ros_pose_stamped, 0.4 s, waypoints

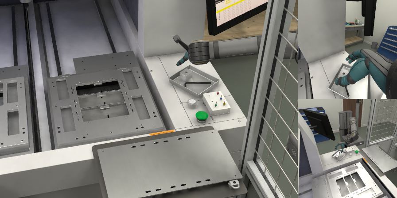R 475 -343 101, 35 -55 -76, -85 -53 0, 61, tips 13 2 104, 18 76 105, 4 76 105. Camera 932 923 979, -20 -76 -62, -97 25 0
pose: {position: {x: 0.4755, y: -0.3430, z: 0.1015}, orientation: {x: 0.821, y: -0.453, z: 0.305, w: 0.168}}
gripper: {position: 0.0614}
thumb: {thumb_x: 0.0128, thumb_y: 0.0020, thumb_z: 0.1044}
index: {index_x: 0.0181, index_y: 0.0760, index_z: 0.1052}
middle: {middle_x: 0.0038, middle_y: 0.0760, middle_z: 0.1052}

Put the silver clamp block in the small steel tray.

pose: {position: {x: 0.4792, y: -0.3337, z: 0.1173}, orientation: {x: 0.821, y: -0.454, z: 0.304, w: 0.168}}
gripper: {position: 0.0617}
thumb: {thumb_x: 0.0129, thumb_y: 0.0017, thumb_z: 0.1044}
index: {index_x: 0.0180, index_y: 0.0763, index_z: 0.1051}
middle: {middle_x: 0.0039, middle_y: 0.0762, middle_z: 0.1052}
